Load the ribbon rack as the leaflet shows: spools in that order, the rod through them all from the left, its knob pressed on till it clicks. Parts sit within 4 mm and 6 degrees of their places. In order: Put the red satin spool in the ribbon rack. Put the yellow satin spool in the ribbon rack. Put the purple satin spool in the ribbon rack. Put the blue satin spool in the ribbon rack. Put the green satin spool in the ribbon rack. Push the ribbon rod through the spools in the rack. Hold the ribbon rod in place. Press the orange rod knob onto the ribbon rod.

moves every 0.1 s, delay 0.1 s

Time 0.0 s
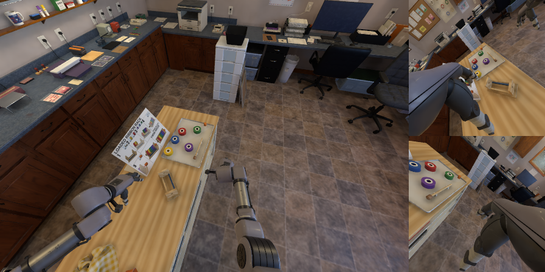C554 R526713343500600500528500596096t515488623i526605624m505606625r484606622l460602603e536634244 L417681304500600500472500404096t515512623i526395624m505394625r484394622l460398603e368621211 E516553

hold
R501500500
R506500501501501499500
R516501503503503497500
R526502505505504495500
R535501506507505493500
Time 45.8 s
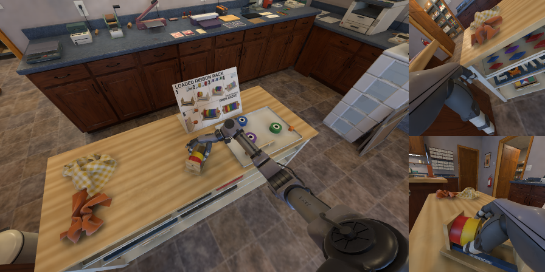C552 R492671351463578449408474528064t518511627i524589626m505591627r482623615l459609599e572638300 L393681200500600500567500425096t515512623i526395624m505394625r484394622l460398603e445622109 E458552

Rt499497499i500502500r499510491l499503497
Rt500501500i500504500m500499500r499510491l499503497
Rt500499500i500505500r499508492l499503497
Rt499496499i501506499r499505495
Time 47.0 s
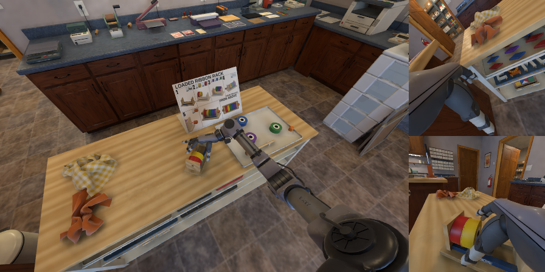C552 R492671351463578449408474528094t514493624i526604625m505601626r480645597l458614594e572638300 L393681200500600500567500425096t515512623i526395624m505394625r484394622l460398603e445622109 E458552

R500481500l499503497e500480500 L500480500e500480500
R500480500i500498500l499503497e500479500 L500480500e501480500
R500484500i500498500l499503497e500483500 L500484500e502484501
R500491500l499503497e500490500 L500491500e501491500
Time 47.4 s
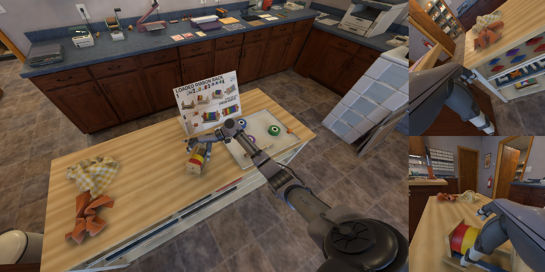C552 R493668349463578449407474527094t514492624i526603625m505601625r480647595l457617591e574636299 L396679197500600500567500426096t515512623i526395624m505394625r484394622l460398603e449619106 E458552

Rl499503497
Rr500501499l499503497
Rl499503496
hold
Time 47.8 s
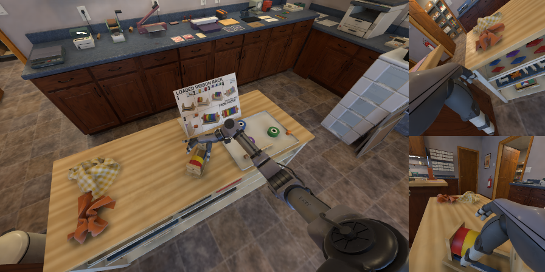C552 R489671351463578449407474528094t514492624i525601625m505601625r480647595l456620588e569639300 L391682199500600500567500426096t515512623i526395624m505394625r484394622l460398603e443622108 E458552

hold
R501497501r500499501l500499500
R503494502l500499501
R505488504r500499501
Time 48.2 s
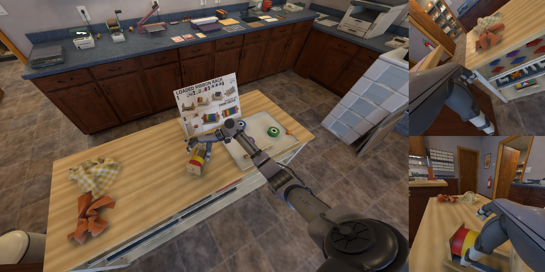C552 R489671351463578449407474528094t514492624i525601625m505601625r480647594l456622585e569638300 L391682199500600500567500426096t515512623i526395624m505394625r484394622l460398603e443622108 E458552

R507482506r500498502
R508480508500501500500
R509482509500503500500
R511488509499507501500
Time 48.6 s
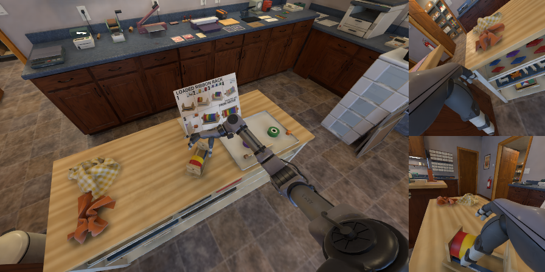C552 R492664353463578450408474528094t514492624i525601625m505601625r480645597l456622586e573636303 L391682199500600500567500426096t515512623i526395624m505394625r484394622l460398603e443622108 E458552

R514494510498511501500
R517498511497514500500
R517500511497516500500
R517500511498516501500
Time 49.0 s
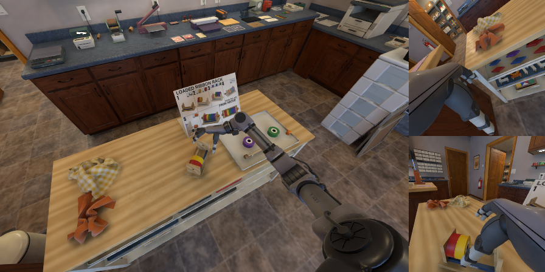C552 R498660358455577454413475543094t514492624i525601625m505601625r480645597l456622586e583633302 L391682199500600500567500426096t515512623i526395624m505394625r484394622l460398603e443622108 E458552

R517500510498516501500
R517500510497516500500
R516500510497516500500
R517501511498517501500
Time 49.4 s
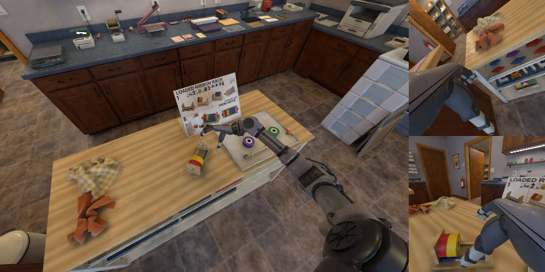C552 R504660362446575462424476561094t514492624i525601625m505601625r480645597l456622586e596629299 L391682199500600500567500426096t515512623i526395624m505394625r484394622l460398603e443622108 E458552

R518502511498516501500
R518501511498516501500
R516500510498516500500
R516500509498516500500
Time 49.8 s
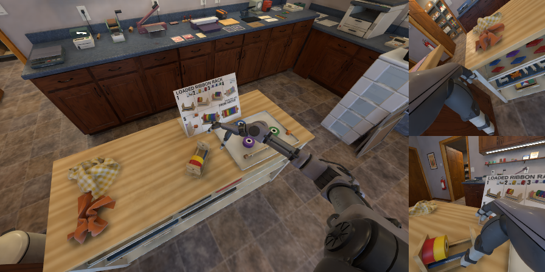C552 R511660368437573474442478579094t514492624i525601625m505601625r480645597l456622586e606624296 L391682199500600500567500426096t515512623i526395624m505394625r484394622l460398603e443622108 E458552

R516501508498516501500
R516501509497516501500
R516501510497516500500
R516501509498516500500
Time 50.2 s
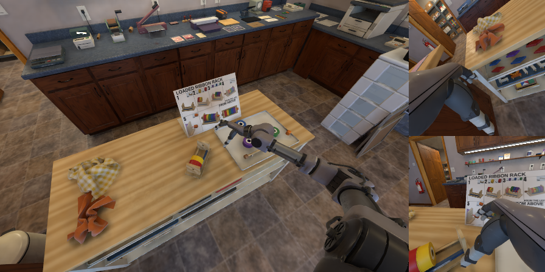C552 R519661373432572489466482592094t514492624i525601625m505601625r480645597l456622586e612622292 L391682199500600500567500426096t515512623i526395624m505394625r484394622l460398603e443622108 E458552

R517502508498516501500
R520504508498516501500
R524507508497516501500
R526508507497516501500
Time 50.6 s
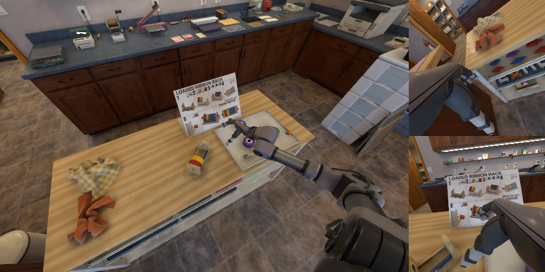C552 R527661378430572504489485598094t514492624i525601625m505601625r480645597l456622586e615623288 L391682199500600500567500426096t515512623i526395624m505394625r484394622l460398603e443622108 E458552

R527509507498516500500
R528510507498516500500
R529510508498517501500
R530509508498517501500
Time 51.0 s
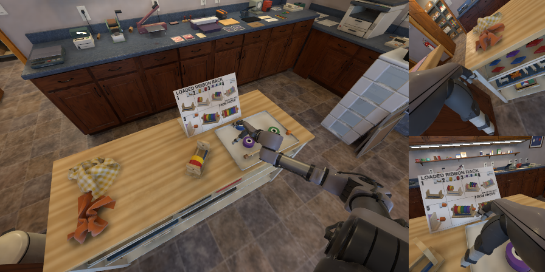C552 R539665381433572517513488598094t514492624i525601625m505601625r480645597l456622586e618621285 L391682199500600500567500426096t515512623i526395624m505394625r484394622l460398603e443622108 E458552

R529507507498516501500
R528507505497515501500
R527508505497516500500
R525509505498514500500
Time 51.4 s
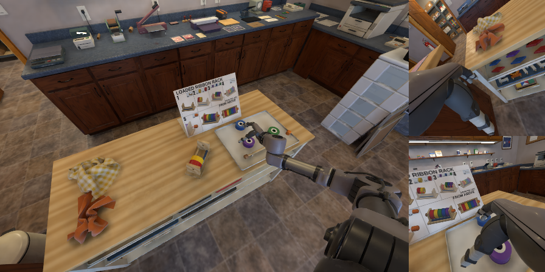C552 R552669385438572531537492593094t514492624i525601625m505601625r480645597l456622586e622617284 L391682199500600500567500426096t515512623i526395624m505394625r484394622l460398603e443622108 E458552

R522511503499511501500
R518514500499507500500
R514516496499504500500
R511516495
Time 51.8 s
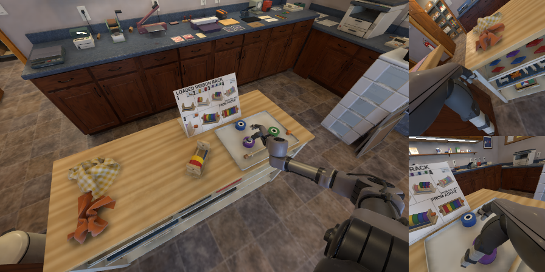C552 R562673386443573539552495585094t514492624i525601625m505601625r480645597l456622586e622618282 L391682199500600500567500426096t515512623i526395624m505394625r484394622l460398603e443622108 E458552

R510515494
R509513495
R505508497
R503504499
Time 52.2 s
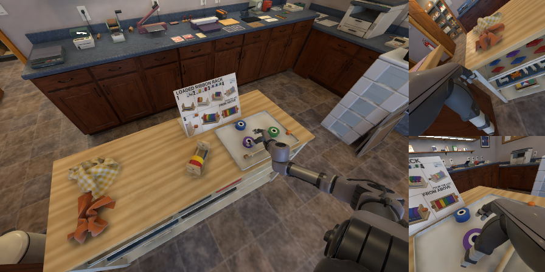C552 R567680384444573540553495584094t514492624i525601625m505601625r480645597l456622586e622620279 L391682199500600500567500426096t515512623i526395624m505394625r484394622l460398603e443622108 E458552

hold
hold
hold
R499502500
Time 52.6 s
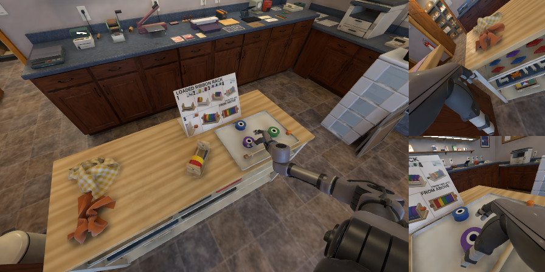C552 R568681384444573540553495584094t514492624i525601625m505601625r480645597l456622586e622620279 L391682199500600500567500426096t515512623i526395624m505394625r484394622l460398603e443622108 E458552

R499504501
R499505501
R500505501
R500505500
